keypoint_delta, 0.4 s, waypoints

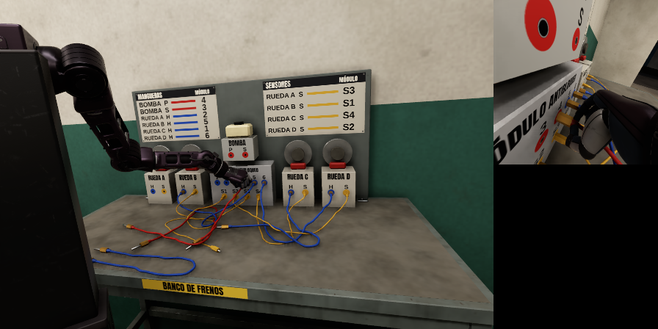R -34 333 1054, 23 87 43, 96 -14 -24, 0, tips 14 29 90, 16 45 91, 5 38 52, -8 36 47, -18 35 42. Base. Camera 423, -2 22 97, 100 7 0

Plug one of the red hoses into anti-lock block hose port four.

R500500509500500501500500501t502515492i503485490m500500500r500499501l500500500 B500500500
